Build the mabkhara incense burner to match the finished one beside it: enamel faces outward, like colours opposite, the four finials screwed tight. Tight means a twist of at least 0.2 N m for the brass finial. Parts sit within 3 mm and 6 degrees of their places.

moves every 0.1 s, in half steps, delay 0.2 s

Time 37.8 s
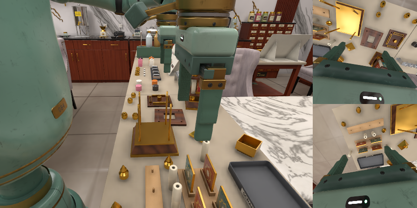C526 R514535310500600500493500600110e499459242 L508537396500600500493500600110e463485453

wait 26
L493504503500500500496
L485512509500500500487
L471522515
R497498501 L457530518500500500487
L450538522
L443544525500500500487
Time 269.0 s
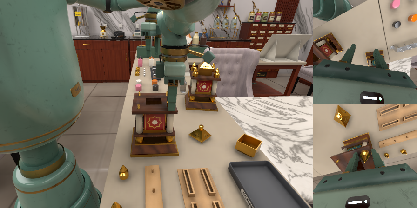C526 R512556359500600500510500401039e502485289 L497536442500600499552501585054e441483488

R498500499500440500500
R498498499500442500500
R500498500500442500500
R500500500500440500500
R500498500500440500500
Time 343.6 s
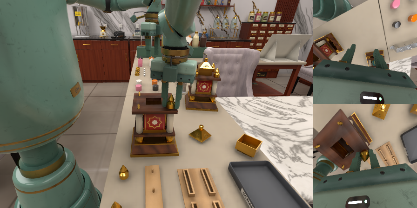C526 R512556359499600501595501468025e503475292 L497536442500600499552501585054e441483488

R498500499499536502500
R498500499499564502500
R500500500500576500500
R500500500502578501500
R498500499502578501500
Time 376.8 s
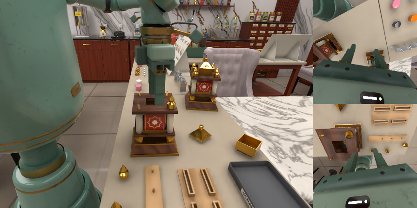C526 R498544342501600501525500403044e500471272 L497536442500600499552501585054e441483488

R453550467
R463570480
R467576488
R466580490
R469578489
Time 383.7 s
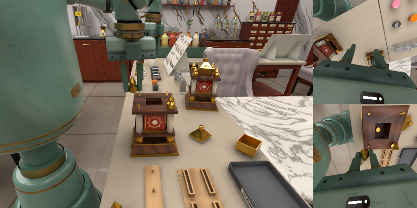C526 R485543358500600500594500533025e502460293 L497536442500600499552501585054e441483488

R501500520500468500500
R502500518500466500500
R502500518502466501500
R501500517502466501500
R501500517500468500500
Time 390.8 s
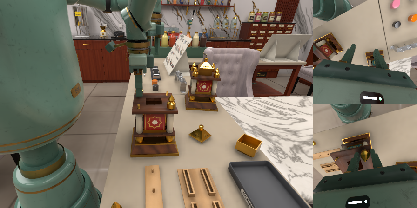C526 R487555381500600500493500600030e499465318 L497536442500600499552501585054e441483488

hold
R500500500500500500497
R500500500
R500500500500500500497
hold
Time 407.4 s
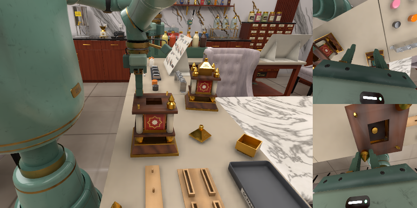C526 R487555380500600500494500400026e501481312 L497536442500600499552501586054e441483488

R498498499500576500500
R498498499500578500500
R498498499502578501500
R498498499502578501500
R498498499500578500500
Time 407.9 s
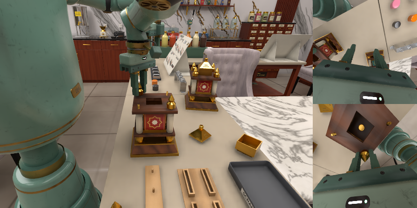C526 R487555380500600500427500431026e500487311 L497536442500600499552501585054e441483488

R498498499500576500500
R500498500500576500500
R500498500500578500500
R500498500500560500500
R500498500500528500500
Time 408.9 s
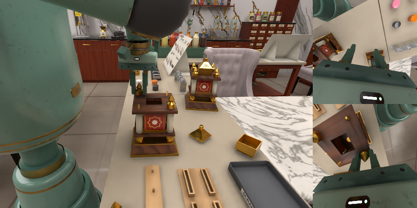C526 R487555380500600500401500512040e499494310 L497536442500600499552501585054e441483488

hold
R498498499
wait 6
R498500499500486500500
R498500499500462500500
R500498500500446500500
R499498502500440500500
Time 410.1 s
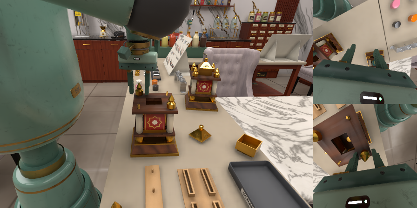C526 R487555380500600500400500503040e499493310 L497536442500600499552501585054e441483488

R498500499500440500500
R498500499500440500500
R498498499500440500500
R499498502500440500500
R500500500500440500500
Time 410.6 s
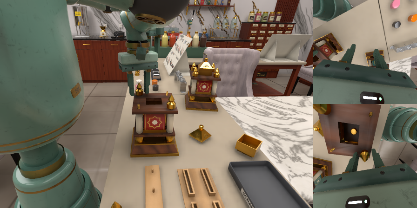C526 R487555380500600500414500448040e500488311 L497536442500600499552501585054e441483488

R500500500500440500500
R498498499500442500500
R500498500500442500500
R500500500500440500500
R500500500500440500500
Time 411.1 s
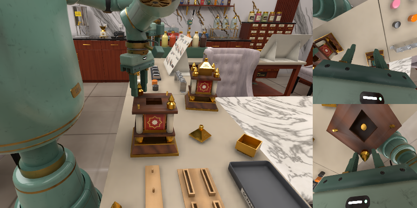C526 R487555380500600500457500410040e500483312 L497536442500600499552501585054e441483488

R498498499500440500500
R498498499500440500500
R500500500500442500500
R500500500500440500500
R500498500500440500500
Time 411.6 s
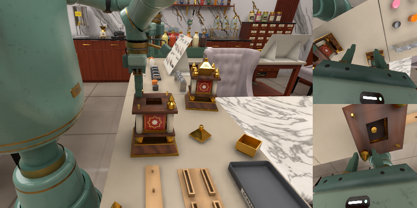C526 R487555381501600500514500401040e501479313 L497536442500600499552501585054e441483488

R498498499500442500500
R498498499500440500500
R500500500500440500500
R500500500500442500500
R500498500500440500500
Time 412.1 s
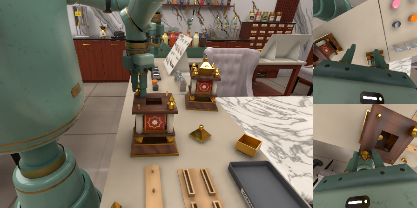C526 R487555381501600500566500425040e500475314 L497536442500600499552501585054e441483488

R500498500500440500500
R498500499500440500500
R499500497500440500500
R500498500499456502500
R500498500500480500500
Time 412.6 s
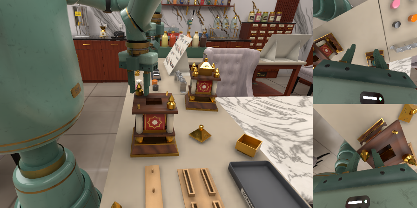C526 R487555381501600500596499474040e500471315 L497536442500600499552501585054e441483488

hold
R498500499500500500500
hold
hold
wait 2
R500500500500500500497
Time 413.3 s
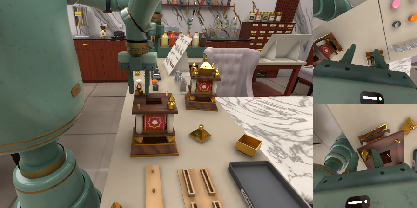C526 R487555381500600500599500489040e500471316 L497536442500600499552501585054e441483488

R500500500500500500497
R498498499500500500497
hold
R500500500500500500497
R500500500
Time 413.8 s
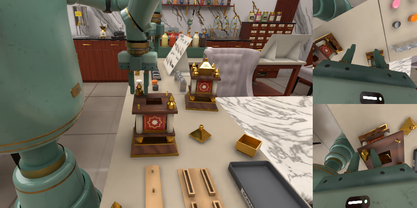C526 R487555381500600500599500489034e500471316 L497536442500600499552501585054e441483488

R500500500500500500497
hold
R498498499500500500497
hold
R499498497500500500497
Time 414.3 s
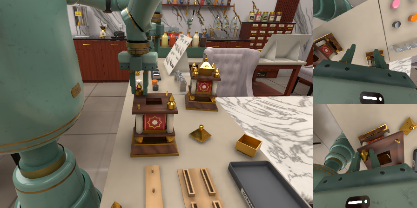C526 R487555381500600500599500489026e500471316 L497536442500600499552501585054e441483488

hold
R498498499500500500497
R500498500500500500497
R500498500500500500497
R498498499500500500497
R498498499500500500497
R498498499500500500497
R498498499500500500497
R498498499500500500497
R498498499500500500497
R498498499500500500497
R498498499500500500497
R498498499500500500497
R500498500500500500497
R500498500500500500497
R498498499500500500497
R498498499500500500497
R498498499500500500497
R498498499500500500497
R498498499500500500497
R498498499500500500497
R500498500500518500500
R501498498500550500500
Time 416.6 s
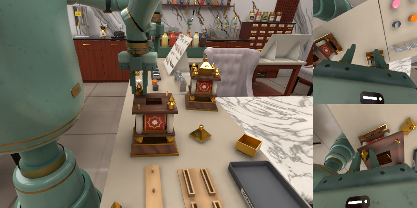C526 R487555381500600500599500489026e500471316 L497536442500600499552501585054e441483488

R501498498500572500500
R501498498500576500497
R500498500500576500497
R500498500500578500497
R500498500500578500500
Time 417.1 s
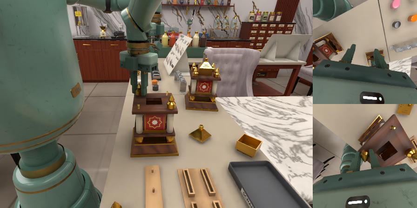C526 R487555381500600500579500438026e500474315 L497536442500600499552501585054e441483488

R500498500500576500497
R500498500501578498500
R500498500501578498500
R498498499500576500500
R498498499500576500500
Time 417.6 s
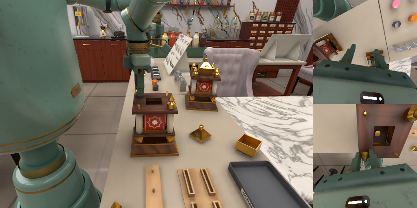C526 R488555381501600500515500401026e501478313 L497536442500600499552501585054e441483488

R498498499500576500500
R498498499502576501500
R498498499502578501500
R498498499500578500500
R498498499500578500500
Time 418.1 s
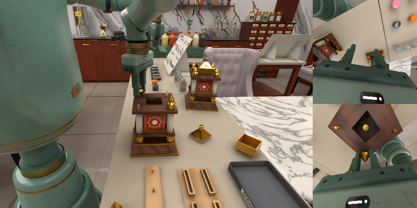C526 R487555380500600500444500417026e500484311 L497536442500600499552501585054e441483488

R498498499500576500500
R498498499500576500500
R498498499500576500500
R498498499500576500500
R500498500500560500500
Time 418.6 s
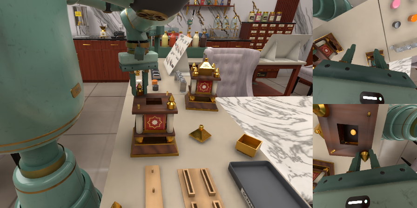C526 R487555380500600499403500477026e500490310 L497536442500600499552501586054e441483488

R500498500502528501500
hold
R500498500500500500500
hold
R500500500500500500515
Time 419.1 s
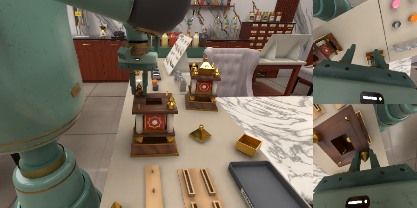C526 R487555380500600499401500512026e499493310 L497536442500600499552501585054e441483488

hold
hold
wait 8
R498498499500486500500
R498498499500462500500
R498500499500444500500
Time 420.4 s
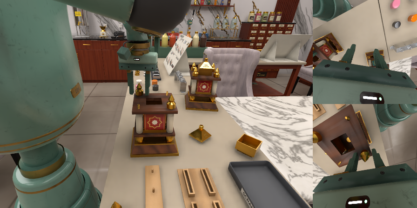C526 R487556380500600499401500510041e499492310 L497536442500600499552501585054e441483488

R500500500500440500500
R500498500500440500500
R499498502500440500500
R497498501500442500500
R500498500500440500500
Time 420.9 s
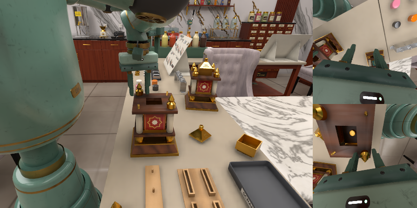C526 R487555380500600499409500458041e500487311 L497536442500600499552501585054e441483488

R500500500500440500500
R501500498500440500500
R501498498500440500500
R500498500500440500500
R498500499500442500500
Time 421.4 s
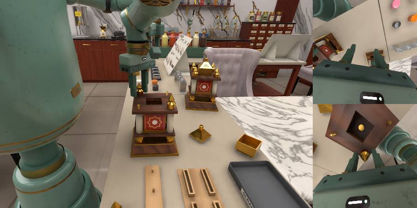C526 R487556380500600500447500415041e500483312 L497536442500600499552501585054e441483488

R498500499500442500500
R498498499500440500500
R499498502500440500500
R499498502500440500500
R500500500500440500500
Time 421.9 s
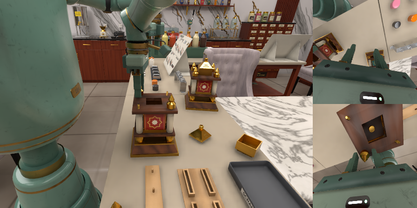C526 R487555380501600500502500400041e500478313 L497536442500600499552501585054e441483488

R499500497500440500500
R499498497500440500500
R500498500500440500500
R500500500500440500500
R500500500500442500500
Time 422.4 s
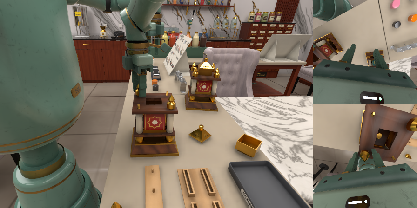C526 R487555380501600500557499418041e500474314 L497536442500600499552501585054e441483488

R498498499500440500500
R497498501500440500500
R498500499500442500500
R500500500499442502500
R500498500499454502500
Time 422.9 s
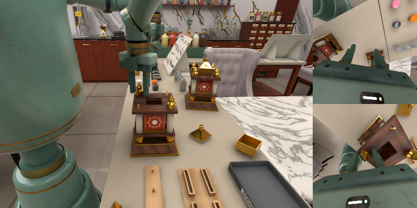C526 R487555381501600500593499463041e500471316 L497536442500600499552501585054e441483488

R498498499500478500500
hold
R500500500
hold
hold
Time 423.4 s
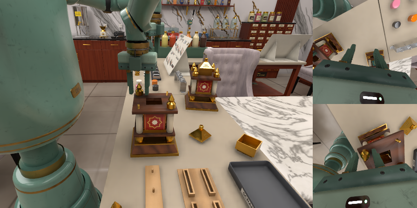C526 R487555381500600500599500488041e500470316 L497536442500600499552501585054e441483488

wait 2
R500498500500500500497
R500498500500500500497
R500500500500500500497
R498500499500500500497
R498500499500500500497
R500498500500500500497
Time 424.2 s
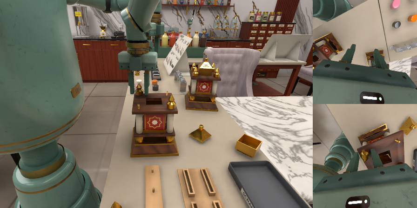C526 R487556381500600500599500488035e500470316 L497536442500600499552501585054e441483488

R500498500500500500497
R500500500500500500497
R498500499500500500497
R498500499500500500497
R500498500500500500497
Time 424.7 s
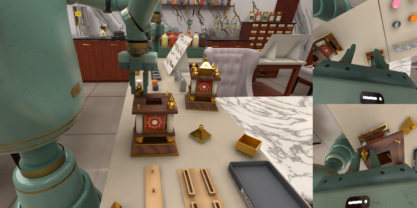C526 R487556381500600500599500488027e500470316 L497536442500600499552501585054e441483488

R500498500500500500497
hold
R498498499500500500497
R498498499500500500497
R498498499500500500497
R500498500500500500497
R500498500500500500497
R500498500501500498497
R500498500500500500497
R498498499500500500500
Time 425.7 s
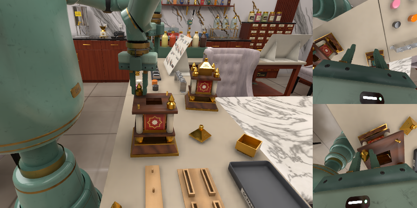C526 R487556381500600500599500488026e500470316 L497536442500600499552501585054e441483488

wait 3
R500498500500500500497
R500498500500500500497
hold
R498498499500500500497
R498498499500500500497
R498498499500500500497
R498498499500500500497
R500498500500500500497
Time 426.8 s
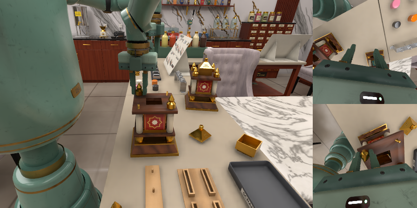C526 R487556381500600500599500488026e500470316 L497536442500600499552501585054e441483488

R500498500500500500497
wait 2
R498498499500518500497
R498498499500550500497
R500498500500570500497
R500498500500576500497
R500498500501578498500
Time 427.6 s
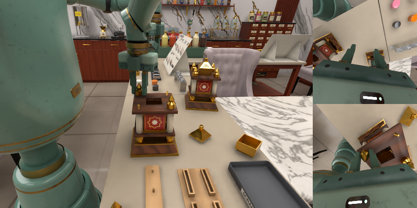C526 R487556381500600500590500457026e500472316 L497536442500600499552501585054e441483488

R500498500501578498500
R498500499500578500500
R498500499500578500500
R498500499500576500500
R498500499500576500497
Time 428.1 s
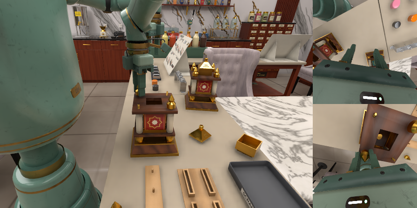C526 R487556381501600500537500407026e500476314 L497536442500600499552501585054e441483488

R498500499500576500497
R498500499500578500497
R498500499500578500500
R498498499502578501497
R498498499502576501497
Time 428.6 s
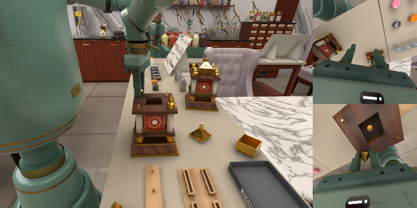C526 R487556380501600499464500407026e501481313 L497536442500600499552501585054e441483488

R498498499500578500500
R498498499500578500500
R498498499500576500500
R500500500500576500500
R500500500500578500500
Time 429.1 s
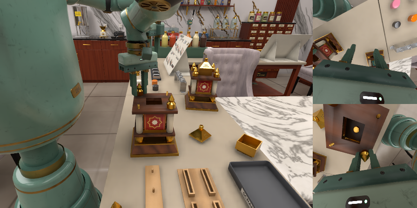C526 R487556380500600499410500456026e500487311 L497536442500600499552501585054e441483488

R500498500500578500497
R500498500500560500500
R500498500502526501500
hold
R500498500500500500500
